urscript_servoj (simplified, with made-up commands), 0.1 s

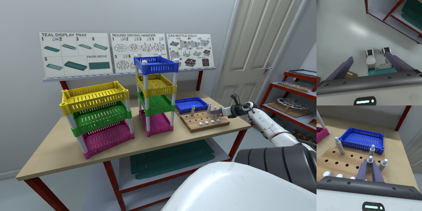R joints 138 128 -115 64 -88 45 -42, 264 -865 71, 71 -41 -57, -50 -87 0, 18. L joints 101 36 -71 130 -66 103 -81, 281 117 232, 0 0 -100, 0 -100 0, 128. Torso joints 356. Base. Head -51 30. Camera 127 -70 530, 55 -67 -50, -77 -63 0
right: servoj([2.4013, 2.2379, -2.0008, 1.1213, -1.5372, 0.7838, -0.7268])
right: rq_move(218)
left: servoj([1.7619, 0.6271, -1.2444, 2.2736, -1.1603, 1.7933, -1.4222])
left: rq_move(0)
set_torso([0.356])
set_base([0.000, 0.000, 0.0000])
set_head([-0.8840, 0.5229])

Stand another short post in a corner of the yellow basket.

right: servoj([2.3677, 2.2257, -1.9720, 1.1442, -1.5420, 0.7949, -0.6911])
right: rq_move(255)
set_base([0.000, 0.000, 0.0004])
